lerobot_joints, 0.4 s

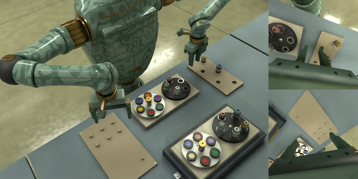R joints 129 62 -114 116 -109 106 -133, 431 -298 1042, 0 0 -100, -49 -87 0, 108. L joints 119 55 -118 139 114 -87 -67, 338 211 947, 0 -1 -100, -9 100 -1, 37. Torso joints 302. Camera 936 -494 1764, -58 34 -74, 58 81 -8
{"right_j1.pos": 129.3, "right_j2.pos": 61.8, "right_j3.pos": -113.8, "right_j4.pos": 116.0, "right_j5.pos": -109.2, "right_j6.pos": 105.6, "right_j7.pos": -132.9, "right_grip.pos": 98, "left_j1.pos": 118.5, "left_j2.pos": 54.7, "left_j3.pos": -117.9, "left_j4.pos": 139.2, "left_j5.pos": 114.1, "left_j6.pos": -87.4, "left_j7.pos": -67.4, "left_grip.pos": 34, "t1.pos": 301.7}

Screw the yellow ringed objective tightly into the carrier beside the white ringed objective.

{"right_j1.pos": 129.3, "right_j2.pos": 61.8, "right_j3.pos": -113.8, "right_j4.pos": 116.0, "right_j5.pos": -109.3, "right_j6.pos": 105.6, "right_j7.pos": -132.9, "right_grip.pos": 98, "left_j1.pos": 120.3, "left_j2.pos": 61.8, "left_j3.pos": -121.1, "left_j4.pos": 140.5, "left_j5.pos": 113.1, "left_j6.pos": -88.8, "left_j7.pos": -56.8, "left_grip.pos": 39, "t1.pos": 301.7}
